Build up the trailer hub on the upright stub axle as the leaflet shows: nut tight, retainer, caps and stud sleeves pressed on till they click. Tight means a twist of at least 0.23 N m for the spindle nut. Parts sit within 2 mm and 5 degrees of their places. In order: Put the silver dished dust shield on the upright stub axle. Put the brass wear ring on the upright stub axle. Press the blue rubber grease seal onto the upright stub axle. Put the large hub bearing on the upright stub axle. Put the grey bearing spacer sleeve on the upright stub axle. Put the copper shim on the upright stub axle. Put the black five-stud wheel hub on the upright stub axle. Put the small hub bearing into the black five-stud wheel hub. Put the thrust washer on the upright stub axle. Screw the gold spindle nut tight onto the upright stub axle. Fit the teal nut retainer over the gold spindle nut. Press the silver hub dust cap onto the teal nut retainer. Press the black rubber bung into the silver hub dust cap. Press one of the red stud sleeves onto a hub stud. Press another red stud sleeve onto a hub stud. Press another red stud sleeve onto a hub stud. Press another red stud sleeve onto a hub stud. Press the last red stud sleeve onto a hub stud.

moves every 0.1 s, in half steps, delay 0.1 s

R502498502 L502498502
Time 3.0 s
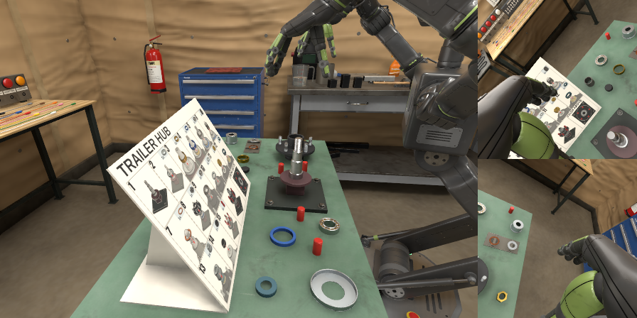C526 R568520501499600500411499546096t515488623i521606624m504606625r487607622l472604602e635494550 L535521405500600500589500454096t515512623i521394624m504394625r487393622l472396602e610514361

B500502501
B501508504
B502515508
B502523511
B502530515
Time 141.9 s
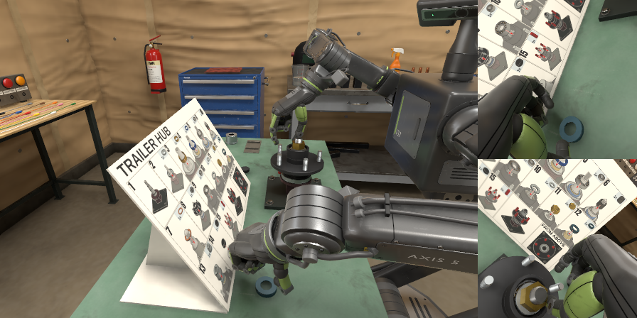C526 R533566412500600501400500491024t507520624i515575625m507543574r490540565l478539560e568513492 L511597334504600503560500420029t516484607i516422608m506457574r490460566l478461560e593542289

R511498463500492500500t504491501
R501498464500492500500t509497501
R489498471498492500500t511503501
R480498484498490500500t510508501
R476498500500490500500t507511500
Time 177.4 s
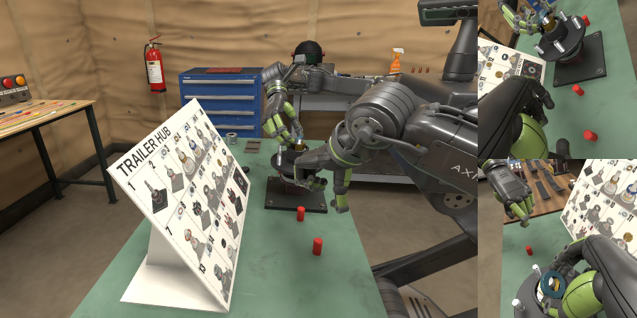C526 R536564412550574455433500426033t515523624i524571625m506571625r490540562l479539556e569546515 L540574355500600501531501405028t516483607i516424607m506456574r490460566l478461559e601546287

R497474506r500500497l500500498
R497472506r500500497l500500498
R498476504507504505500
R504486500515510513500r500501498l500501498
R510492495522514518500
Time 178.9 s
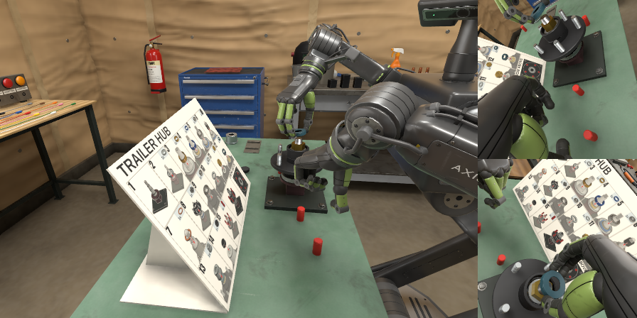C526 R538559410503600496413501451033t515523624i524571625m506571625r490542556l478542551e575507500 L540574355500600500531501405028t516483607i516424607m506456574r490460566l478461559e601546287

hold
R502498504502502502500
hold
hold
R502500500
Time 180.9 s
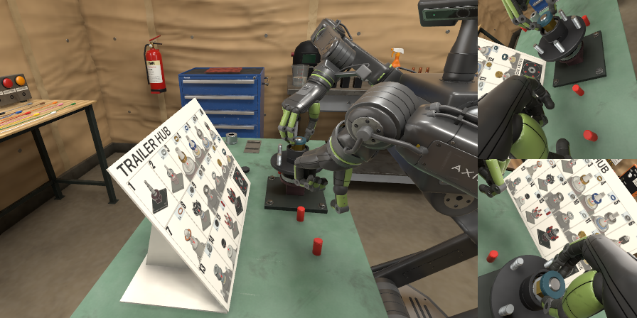C526 R539564409495600498412495453033t515522624i524570625m506571625r490542556l478542551e575506499 L540574355500600501531501405028t516483607i516424607m506456574r490460566l478461559e601546287

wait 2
R500502502t501518496i499492499m500492498r500501501l500500501
R500508502t502528492i499486497m500487496
R502510502t503531490i499485496m500486495r500501500
R502510502t503532489i498485496m499486495
R502510502
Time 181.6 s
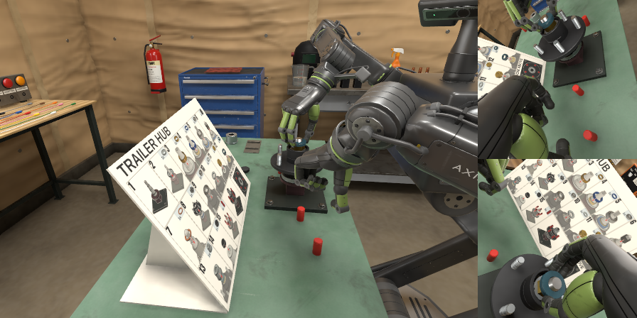C526 R538566409495600498412495453031t515523624i525569625m506570625r490543557l478542551e575507499 L540574355500600501531501405028t516483607i516424607m506456574r490460566l478461559e601546287

R502512502l501500499
Ri498485496r500500499
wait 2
R500512502
R500514502
R500516502
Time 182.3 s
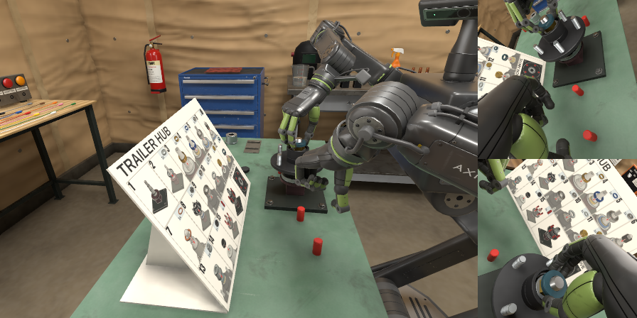C526 R539566409494600498412494453031t515524624i524569625m505570624r490543556l478542551e574507499 L541573355500600501531501405028t516483607i516424607m506456574r490460566l478461559e601546287

R500518502
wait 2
R500516504t502516496i499492498m501492498
R500512504t501500500i500500501m500499500
R500508502t500498500i500502500m500502500
R500504502t500496500i500504500m499504500
R502500504t500496500i500504499m500505500
R502494504500500500500i500503500m500503500
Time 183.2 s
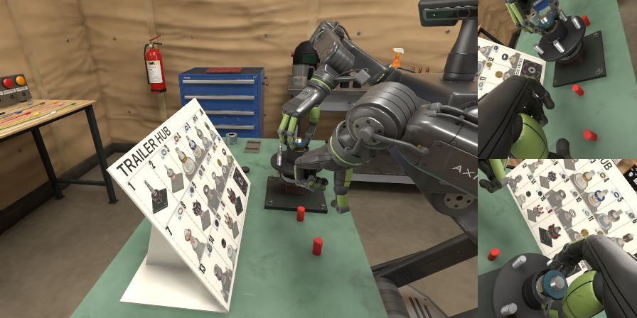C526 R538567409495600498412495453038t515520624i525573625m505573625r490543556l478542551e574507499 L540574355500600501531501405028t516483607i516424607m506456574r490460566l478461559e601546287

R502486502502500498500m500500499
R502478502501500494500t500499500m500499500r500498502l500499501
R502476502503500494500m501500501r500498506l500498505
R502478504503500494500i499500500m501501501r500500505l500498504
Rr500499503l500500504
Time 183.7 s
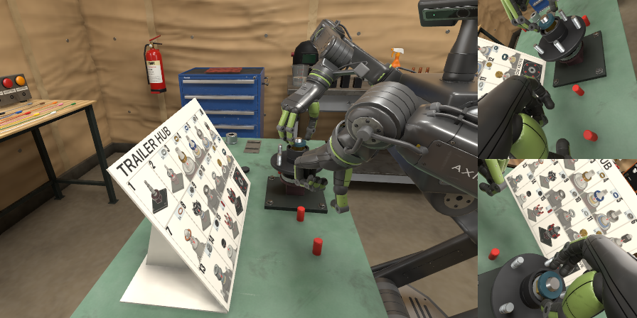C526 R539563410499600501412500453042t515518624i525575625m505574625r490541560l478540554e575506498 L540573355500600501531501405028t516483607i516424607m506456574r490460566l478461559e601546287

Rr500500502l501499504
R500498502t500500501r500500502l501499504
Rr500500502
R502498502t501506500i500494500m500494500r500499504l500500502
Rt501504500i500497500m500497500
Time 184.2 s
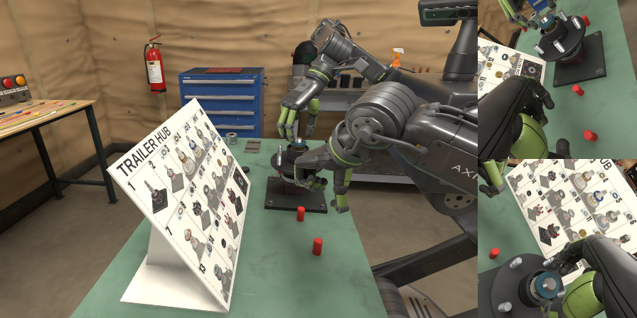C526 R539562410500600501412501453042t514518625i524575625m506575625r490541563l479539559e575506498 L540574355500600501531501405028t516483607i516424607m506456574r490460566l478461559e601546287

R502496502498502500500t501507499i500497499m500497499r500500501l500500499
Rt500504500i500495500m501496500r499500500l501500500
Rt500504500i500496500
Rt500503500i500496500m500496500r500500501l500500501
Rt500504500i500496500m500496500
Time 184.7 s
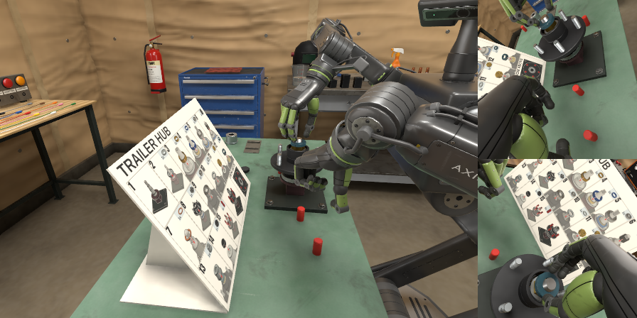C526 R539561410500600500411500454027t515526624i524567625m507568625r490540566l479539559e575506498 L540574355500600501531501405028t516483607i516424607m506456574r490460566l478461559e601546287

Rt499500500i500500501m500499500
R502500502t500504499i500498500m500498500r500500499l500500499
R502506502t500502500r500500499l501500500
R502512502t500503499i500497499l500500499
R502514502t500506499i499496499m500497499r500500498l500501498
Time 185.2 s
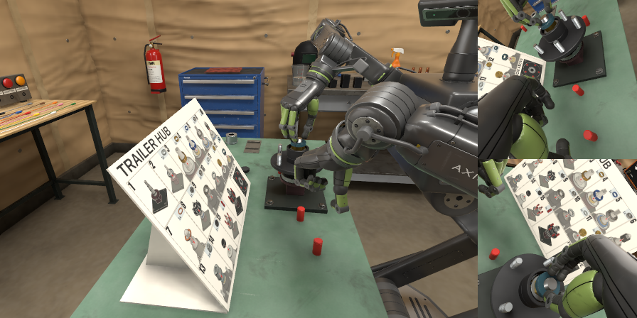C526 R539563410500600500411500454019t515530624i524564625m506564625r490540566l479539559e575506498 L540574355500600501531501405028t516483607i516424607m506456574r490460566l478461559e601546287

R504516504t500501500i500499500m500499500r500500501l500501500
R504516504t500505499i500498500m500498500r500500499l501500500
Rt501509498i500496499m500497499r500500497l501500498
Rr500500497
Rt500499501i500501501m500502501r500500502l500500502
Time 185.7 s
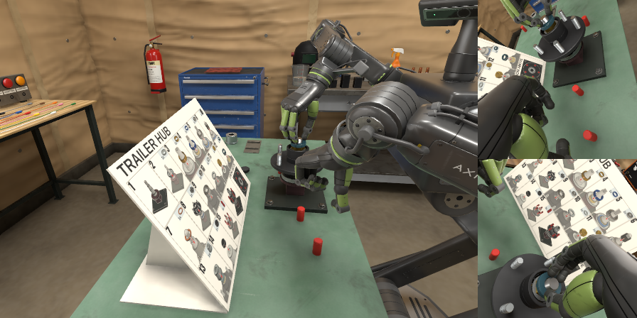C526 R539563410499600499411499454016t515531624i524563625m506562624r490540563l479540557e575507498 L540573355500600501531501405028t516483607i516424607m506456574r490460566l478461559e601546287

R502512504t500494501i500506501m500507502r500500502l500500502
R499494508t500480500i501520500m500521501r500500502
R495472514t501473500i500524500m500527500r500500501l500500501
R481456538500504500500t500482499i500519499e518490524
R468454567500508500500t500495500i500505500m500504500e526494544
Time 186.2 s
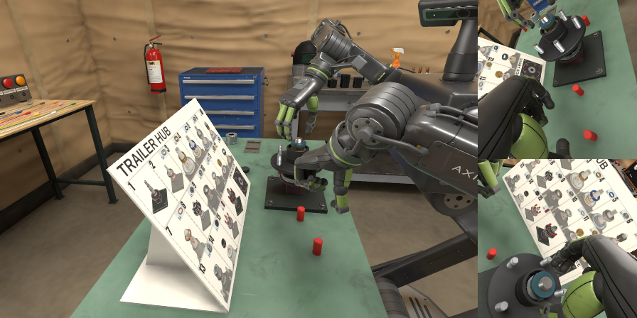C526 R536558413500600500411500455063t515508624i524585625m506587625r490540566l479539559e577506501 L540574355500600501531501405028t516483607i516424607m506456574r490460566l478461559e601546287

R462474588500512500500t500502500i500498500m500496500
R458498594500514500500
R456514592500512500500t500502500
R456520590500512500500
R458524590500512500500
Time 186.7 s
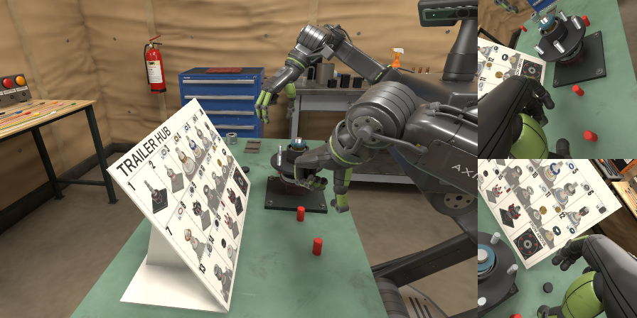C526 R524558438501600500406500466058t515510624i524583625m506583625r490540566l479539560e582512517 L540573355500600501531501405028t516483607i516424607m506456574r490460566l478461559e601547287

R460524590500512500500e520524542
R460526592500514500500
R458526592502514500500
R458526592502512500500
R460526590500512500500
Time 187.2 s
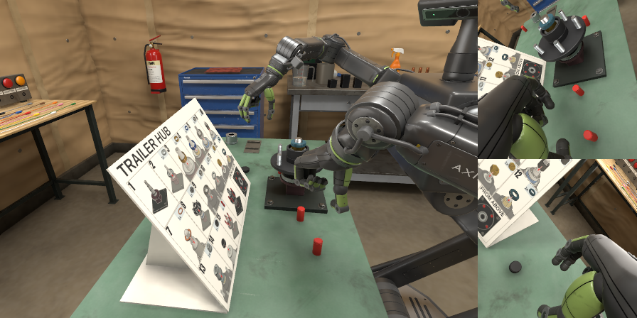C526 R512565463501600500403501477058t515511624i524583625m506583625r490540566l479539560e587520527 L540574355500600501531501405028t516483607i516424607m506456574r490460566l478461559e601547287

R460526590500514502500
R458524592500514502500
R458524592500512500500e507518513
R460526592500512500500
R460526590500514502500
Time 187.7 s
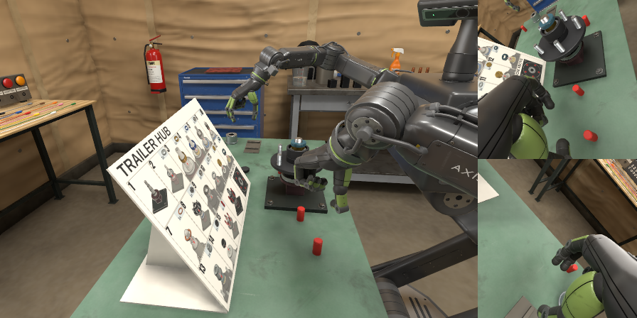C526 R500573488501600500401501489058t515511624i524583625m506583625r490540566l479539560e590527532 L540574355500600501531501405028t516483607i516424607m506456574r490460566l478461559e601547287

R460530590502514502500
R460534586502512500500
R463538578500512500500
R475540554500508502500
R489538531
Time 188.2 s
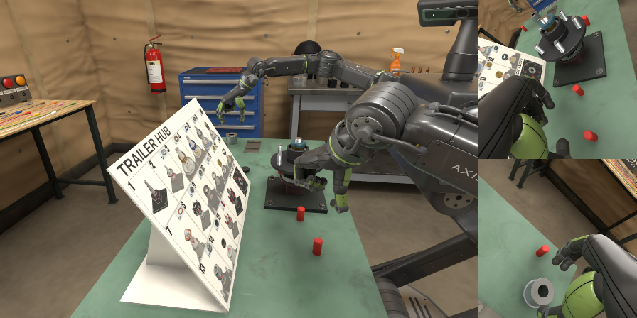C526 R490583510502600500400502500058t515511624i524583625m506583625r490540566l479539560e587534533 L540574355500600500531500405028t516483607i516424607m506456574r490460566l478461559e601547287

R497524512502502502500
R500508504
hold
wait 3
R502496498
hold
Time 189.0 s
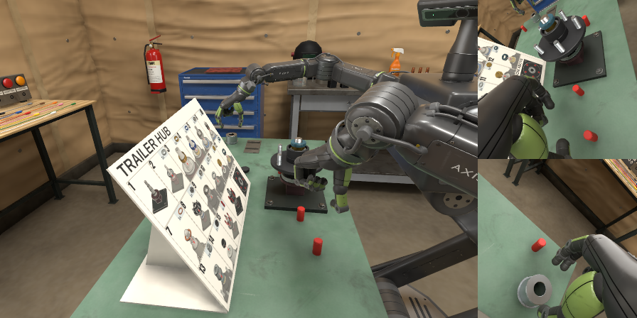C526 R489587511501600501400501501058t515511624i524583625m506583625r490540566l479539560e587535533 L540574355500600500531501405028t516483607i516424607m506456574r490460566l478461559e601547287

hold
hold
R504514500498500500500
R506532499
R506542501498502502500
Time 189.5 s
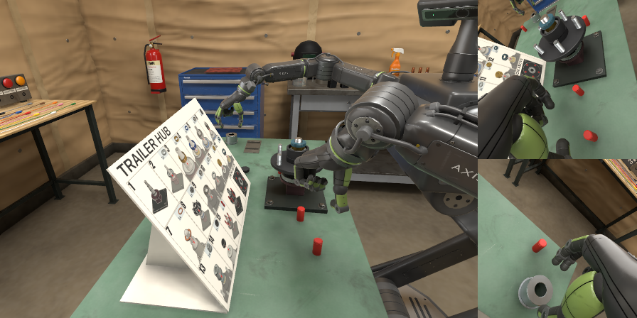C526 R489589511501600500400501501058t515511624i524583625m506583625r490540566l479539560e587537533 L540574355500600501531501405028t516483607i516424607m506456574r490460566l478461559e601547287

R504542502
R504534502
R504526500
R502512500
hold
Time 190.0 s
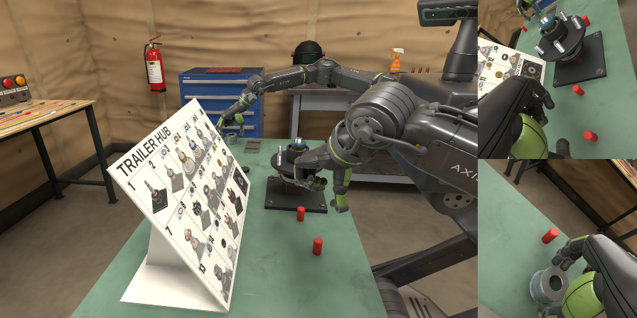C526 R490599511500600500400500502058t515511624i524583625m506583625r490540566l479539560e587540534 L540574355500600500531501405028t516483607i516424607m506456574r490460566l478461559e601547287

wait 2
Lt500502503i500497505m499501504
Lt501509512i501487514m499495522
Lt501519516i502477516m498472544
Lt497525512i504476510m499448544
Lt499518504i505488503m500446526
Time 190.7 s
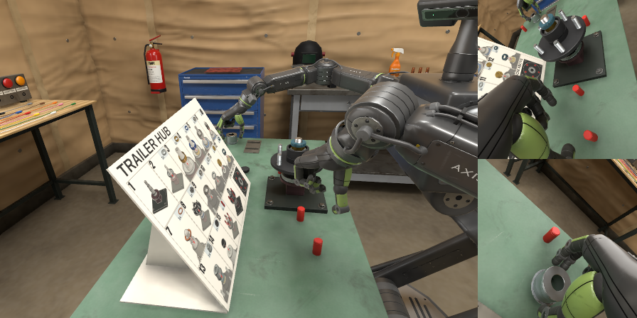C526 R490599511500600500400500502058t515511624i524583625m506583625r490540566l479539560e587540534 L540574355500600500531501405059t517497622i517404624m504442611r490460566l478461559e601547287

Lt499510500i505497501m503467506
Lt500504499i504498500m502484500
hold
hold
hold
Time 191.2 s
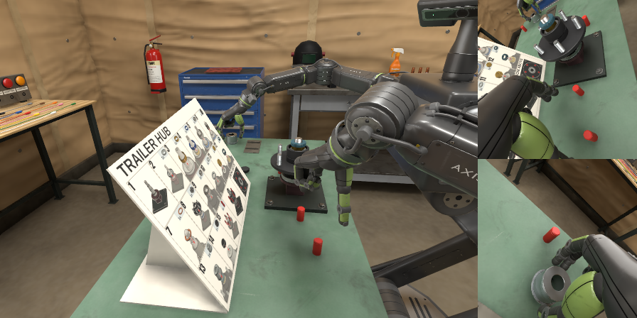C526 R490599511500600500400500502058t515511624i524583625m506583625r490540566l479539560e587540534 L540574355500600500531501405096t515512623i524394624m506394626r490460566l478461559e601547287

hold
Rt500505500i500494500m500495500 L502510500500516500500t500488501i500510501m500507499
L502524500500530500500t500483501i500515501m500512499
Rt500505500m500495500 L502530500500536500500t500485501i500514501m500511500
Rt500504500i500495500m500495500 L502528500500536500500t500487500i500511500m500513500
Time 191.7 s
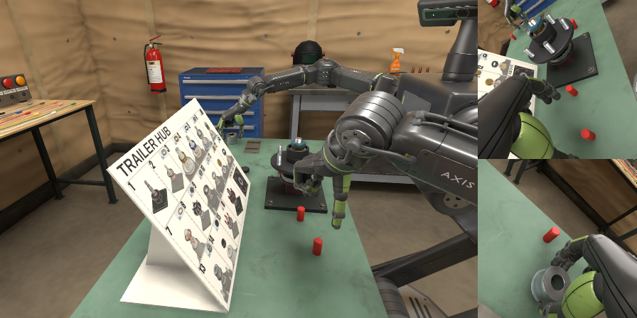C526 R490599511500600500400500502048t515515624i524578625m506579625r490540566l479539560e587540534 L540578355500600500513500401075t515497624i524408625m506405625r490460566l478461559e599544287

Rt500504500m500495500 L502528500500536500500t500486500i500512500m500512500
Rt500504500i500496500m500495500 L502528502500534502500t500487500i500510500m500512500
Rt500505500i500498500m500498500 L502530502498524502500t500489500i500511500m500512500
Rt501521496i499491499m500491498r500501498l500500498 L502530500498514500500t500491500i500512500m500512500
Rt503534490i498484497m499485495r500500497 L502518500500508500500t500492500i500511500m500512500
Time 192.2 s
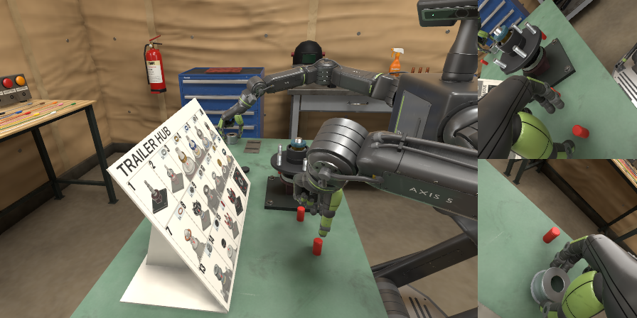C526 R490599511500600500400500502041t515518624i524574625m506575625r490540566l479539559e587540534 L540587355500600500487500401039t515479624i524426626m506424625r490460566l478461559e595540289

R502496502t503538486i498481495m499482493l501500497 Lt500498500i500506500m500505500
R504480498t504539486i498479494m499479492r500500497e500486498 Lt500498500i500503500m500505500
R507462491m500479493r500500497l501501498 Lt500498499i500503499m500502499
R515444469r500500497l500500498 Lt501489497i499507498m500505498r500500498l501500499
R527438447t503538486r500500497l500500498 Lt500497500i500502500m500501500r499500500l501500500
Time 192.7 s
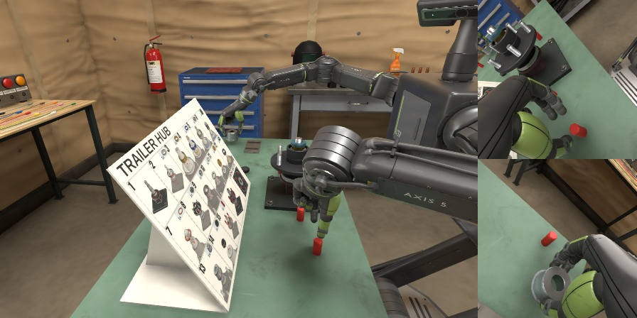C526 R491592508500600499400500502039t516520624i524573625m506574625r490540561l479540555e588536534 L540587355500600500485500401023t515472623i524435625m506433624r490460565l479461559e594540289

R536436431 Lt500492498i499503499m500504499r500500498l500500499
R541440420r500501497l500501498 Lt499505501i500496501m500498501r500500501l500500501
R542446414 Lt499504501m500499501
R544452414e496460482 L502498500
R546456412r499501499l500501498 Lt500502501
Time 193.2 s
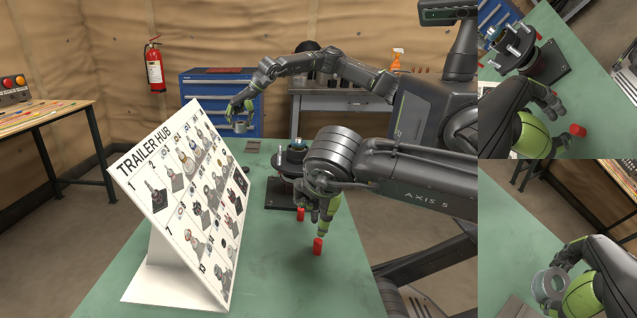C526 R502577486499600500400499502039t515520624i524573625m506574625r491541557l479541553e589526532 L540588355500600500485500401025t515473624i523433625m506433625r490460566l479461559e594540289

R546458410
R546460410
R546462410r500501499
R546460410
R546462410
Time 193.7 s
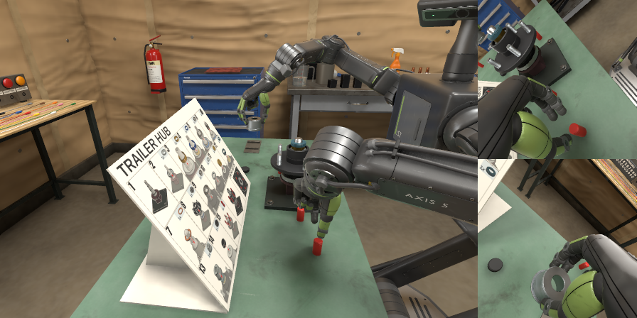C526 R514566460499600500400499502039t515520624i524573625m506574625r490542556l478542551e585517524 L540587355500600500485500401026t515474624i523433625m506433625r490460566l479461560e594540289

R546462410e481454445
R546460412
R546460412
R546464410
R546468410502500500500
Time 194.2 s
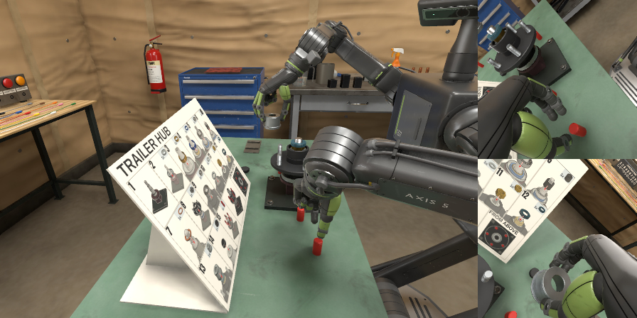C526 R527556434499600499400499502039t515520624i524573625m506574625r490542556l478542551e581505507 L540588355500600500485500401026t515474624i523433625m506433625r490460566l479461560e594540289

R546472410
R544480412
R539490420e496476428
R531500441e499484444
R521504464e497492464
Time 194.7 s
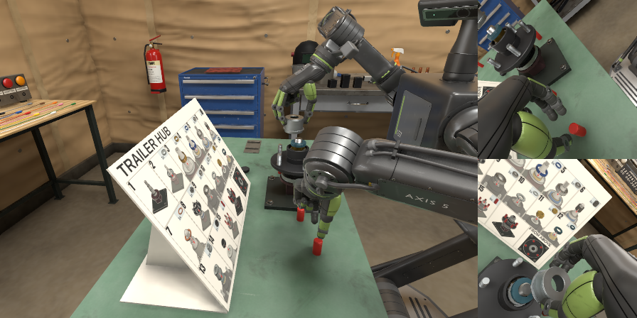C526 R537553412500600501400500502039t515520624i524573625m506574625r490542556l478542551e578498488 L540588355500600500485500401026t515474624i523433625m506433625r490460566l479461560e594540289

R511502483
hold
R502498502
hold
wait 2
R502510502
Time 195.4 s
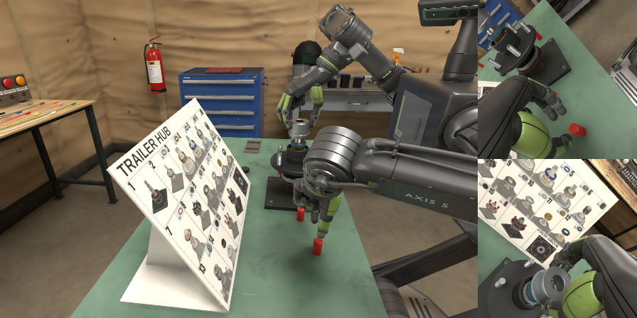C526 R538554409500600500400500502039t515520624i524573625m506574625r490542556l478542551e578497486 L540587355500600500485500401026t515474624i523433625m506433625r490460566l479461560e594540289

R502524500
R502528500
R502524502
R502520502
R502516502
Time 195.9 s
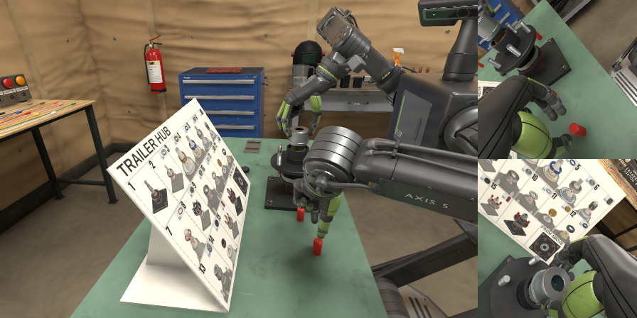C526 R538560409500600500400500502039t515520624i524573625m506574625r490542556l478542551e576500485 L540588355500600500485500401026t515474624i523433625m506433625r490460566l479461560e594540289

R502512502
R502510502
R502510502
R502512502
R502514502
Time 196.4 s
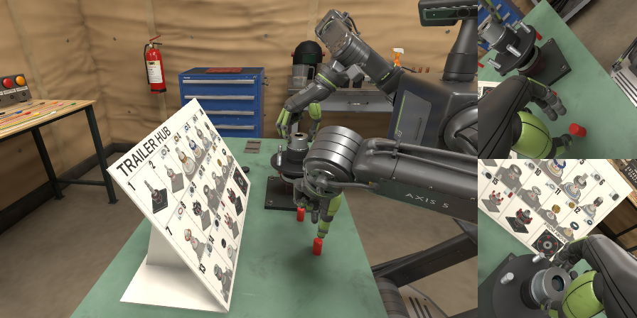C526 R538563409499600500400499502039t515520624i524573625m506574625r490542556l478542551e575501485 L540587355500600500485500401026t515474624i523433625m506433625r490460566l479461560e594540289

R502518502
Rt505539486i497480495r500501499
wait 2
R502512502t502521495i498490498m500490497
R502510504t500500499i501500500m500499500r500499500
R502508504t500498500i501502500m500502500
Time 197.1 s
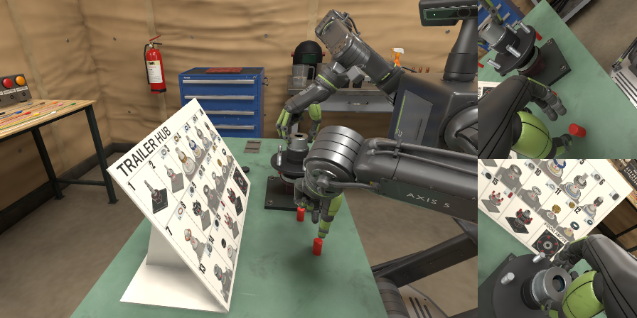C526 R538564409499600500400499502041t515519624i524574625m506574625r490543556l478542551e575501485 L540587355500600500485500401026t515474624i523433625m506433625r490460566l479461560e594540289

R502504502t500496500i500504500m500504500
R502496502t500493500i499507500m500507500r500499502l500499501
R502490504m500507500r500499503l501497503
R503478508t500498500i500502500m500502500r500499507l501498505
R504468518r500499506
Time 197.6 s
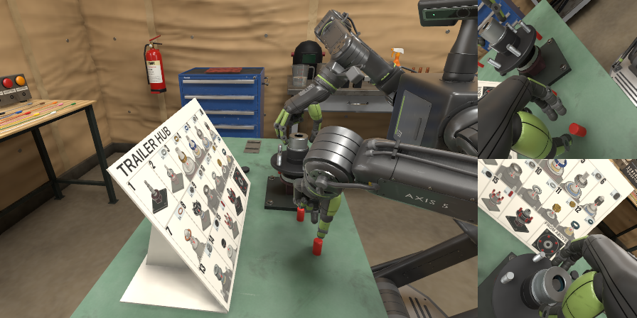C526 R538563409500600500400500502055t514511624i524581625m506582625r490541559l479539554e575501486 L540587355500600500485500401026t515474624i523433625m506433625r490460566l479461560e594540289

R500460544500504500500l500500502
R496460571500508500500t500501500r500500502l500500502
R481486582500510498500r500500502e521502558
R463518578500512498500l500500502
R448542565500512500500r500500502l500500502
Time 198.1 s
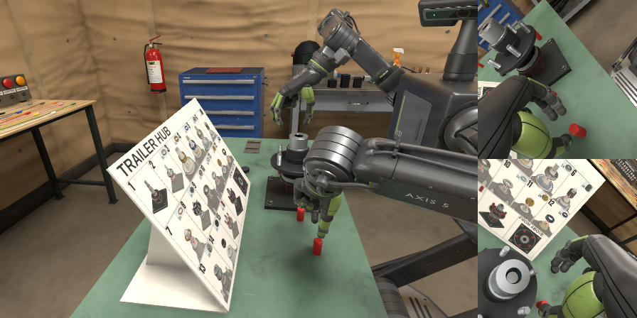C526 R534558427501600500400501509053t515513624i524580625m506581625r490540565l479539558e580501499 L540587355500600500485500401026t515474624i523433625m506433625r490460566l479461560e594540289

R440554552500512500500
R437562542502512500500
R437562540502512500500
R437562538500510500500
R437562538500510502500
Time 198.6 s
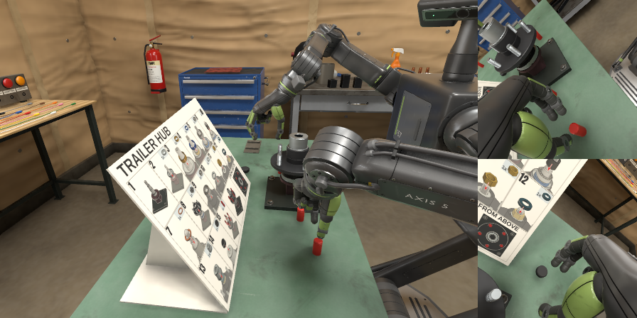C526 R516575439502600500402502520053t515513624i524580625m506581625r490540566l478539559e573512503 L540588355500600500485500401026t515474624i523433625m506433625r490460566l479461560e594540289

R439562536500512502500
R447560531500512500500
R466552521
R483538512500502502500e490516495
R497518506
